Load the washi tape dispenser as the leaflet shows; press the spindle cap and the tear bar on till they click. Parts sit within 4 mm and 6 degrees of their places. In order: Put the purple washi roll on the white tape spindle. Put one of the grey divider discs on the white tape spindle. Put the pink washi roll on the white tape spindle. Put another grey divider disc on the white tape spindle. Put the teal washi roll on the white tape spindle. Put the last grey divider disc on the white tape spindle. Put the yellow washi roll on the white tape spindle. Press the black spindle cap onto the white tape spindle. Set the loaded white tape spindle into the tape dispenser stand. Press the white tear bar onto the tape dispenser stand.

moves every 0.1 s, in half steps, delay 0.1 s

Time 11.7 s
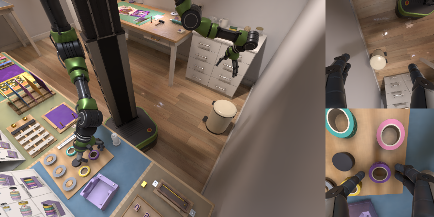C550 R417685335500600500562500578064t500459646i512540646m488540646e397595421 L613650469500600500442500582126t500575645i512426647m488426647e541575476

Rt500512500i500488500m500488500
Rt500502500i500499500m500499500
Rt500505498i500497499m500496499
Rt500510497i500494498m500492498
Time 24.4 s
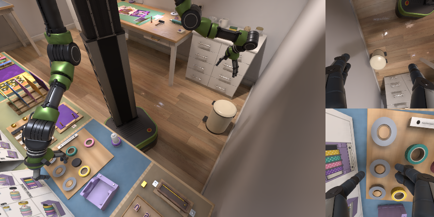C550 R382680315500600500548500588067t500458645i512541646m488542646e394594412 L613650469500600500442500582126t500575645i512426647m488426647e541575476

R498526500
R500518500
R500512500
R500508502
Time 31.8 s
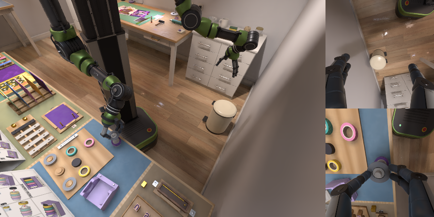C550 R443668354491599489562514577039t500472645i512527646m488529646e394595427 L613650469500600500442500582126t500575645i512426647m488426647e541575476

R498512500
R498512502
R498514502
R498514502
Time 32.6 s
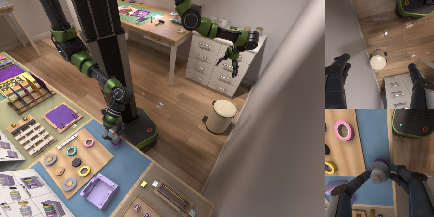C550 R443673354491599489562514577039t500472645i512527646m488529646e395595426 L613650469500600500442500582126t500575645i512426647m488426647e541575476

R496512500
R496514500
R496514500
R498514500
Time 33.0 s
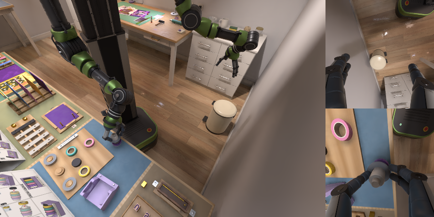C550 R443676354491599489562514577039t500472645i512527646m488529646e395595425 L613650469500600500442500582126t500575645i512426647m488426647e541575476

R498514500
R498514500
R498514500
R498512500
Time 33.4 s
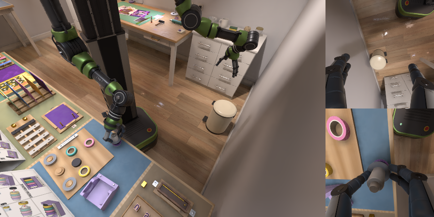C550 R443678354491599489562514577039t500472645i512527646m488529646e396595425 L613650469500600500442500582126t500575645i512426647m488426647e541575476

R498510500
hold
R496506500
hold
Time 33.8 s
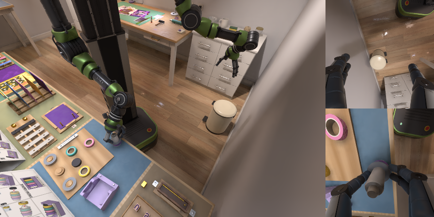C550 R443680354491599489562514577039t500472645i512527646m488529646e397595424 L613650469500600500442500582126t500575645i512426647m488426647e541575476

R498502500
R498502500
R498502502
hold
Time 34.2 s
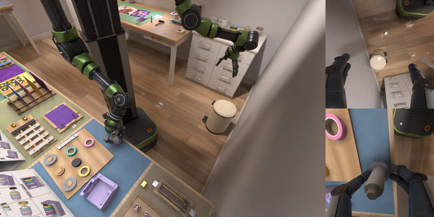C550 R443681354491599489562514577039t500472645i512527646m488529646e397595424 L613650469500600500442500582126t500575645i512426647m488426647e541575476

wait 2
Rt500506498i500497499m500495499
Rt500501500i500499500m500499500
Rt500498500i500502500m500502500
Rt500497500i500503500m500503500
Rt500496500i500504500m500504500
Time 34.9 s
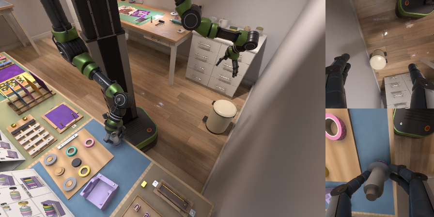C550 R443681354491599489562514577040t500471645i512528647m488529647e397595424 L613650469500600500442500582126t500575645i512426647m488426647e541575476

Rt500492500i500509500m500508500
Rt500486500i500514500m500513500
hold
hold
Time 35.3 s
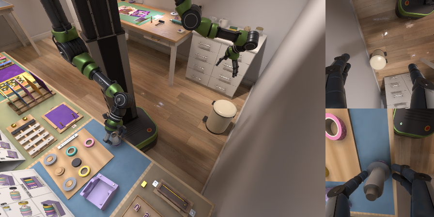C550 R443681354491599489562514577057t500463645i512537647m488537647e397595424 L613650469500600500442500582126t500575645i512426647m488426647e541575476

hold
Rm500501500
hold
R498496500
R498492500
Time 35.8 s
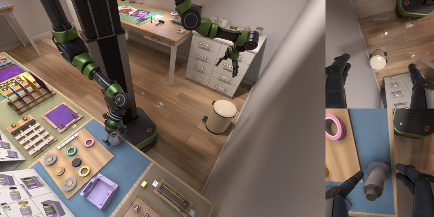C550 R443681354491599489562514577071t500455645i512544647m488544647e397595424 L613650469500600500442500582126t500575645i512426647m488426647e541575476

R498482500
R496468500
R496452500
R496438500500498498500
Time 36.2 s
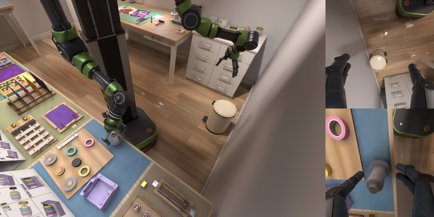C550 R443678354491599489562514577071t500455645i512544647m488544647e396595425 L613650469500600500442500582126t500575645i512426647m488426647e541575476

R496428500502498498500
R490426500504498498500
R476434497504498496500
R456450496504496496500
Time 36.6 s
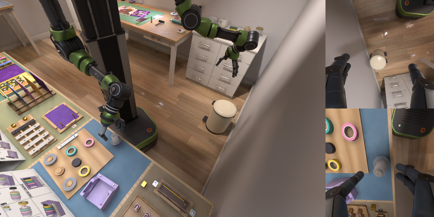C550 R442665354492599491561512578071t500455645i512544647m488544647e393595427 L613650469500600500442500582126t500575645i512426647m488426647e541575476

R438472497506496496500
R426492497506496496500
R422510496506498496500
R424524496504498494500
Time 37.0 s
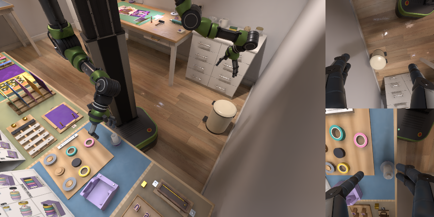C550 R432661353495600494560508580071t500455645i512544647m488544647e388595433 L613650469500600500442500582126t500575645i512426647m488426647e541575476

R428530495504496496500
R430534495504496496500
R430538495504496496500
R430542495504498496500
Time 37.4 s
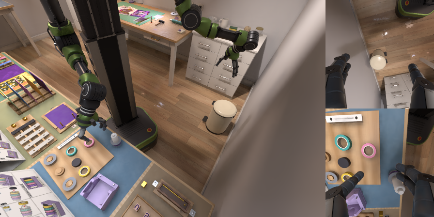C550 R419666352498600498558503581071t500455645i512544647m488544647e386594439 L613650469500600500442500582126t500575645i512426647m488426647e541575475

R436544495504498496500
R444548495
R456550498
R470550499500498500500
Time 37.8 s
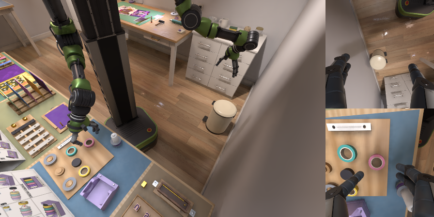C550 R409674351500600500557500582071t500455645i512544647m488544647e388593442 L613650469500600500442500582126t500575645i512426647m488426647e542575475

R482544499
R492538500
R496530500
R498522500
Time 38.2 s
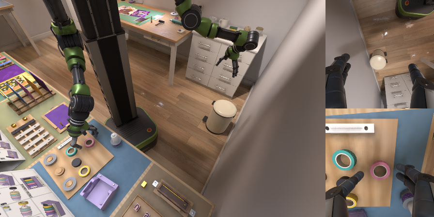C550 R406682351500600500557500582071t500455645i512544647m488544647e389594441 L613650469500600500442500582126t500575645i512426647m488426647e542575475

R498516502
R498510502
R498508502
hold
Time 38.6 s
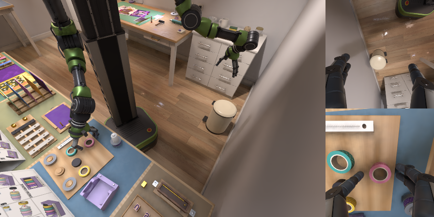C550 R406685351500600500557500582071t500455645i512544647m488544647e389594440 L613650469500600500442500582126t500575645i512426647m488426647e542575475

hold
hold
Rt500505501i500496500m500496500
Rt500513501i500488500m500488500
Ri500488500m500488500
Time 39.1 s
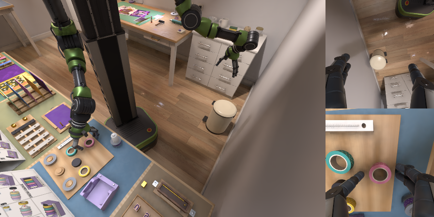C550 R406685351500600500557500582067t500458645i512542647m488542647e389594440 L613650469500600500442500582126t500575645i512426647m488426647e542575475

Rt500512500i500488500m500488500
Rt500511500i500488500m500488500
Rt500504499i500497500m500497500
Rt500508498i500496499m500494499
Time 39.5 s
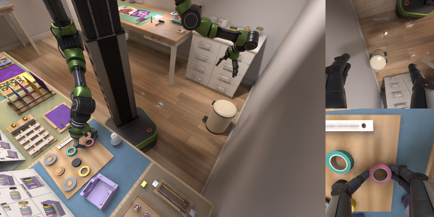C550 R406685351500600500557500582043t500470646i512529647m488531647e389594440 L613650469500600500442500582126t500575645i512426647m488426647e542575475

Rt500513495i500493497m500491497
Rt500513496i500492498m500490497
Rt500514496i500490498m500487497
Rt500513497i500489498
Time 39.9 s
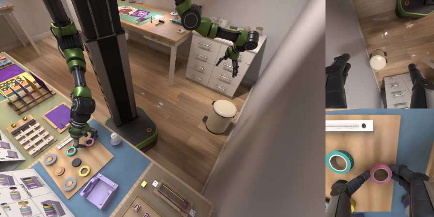C550 R406685351500600500557500582042t500472645i512529646m488532647e389594440 L613650469500600500442500582126t500575645i512426647m488426647e542575475

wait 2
R498494500
R498486500
R498474500
R500462500
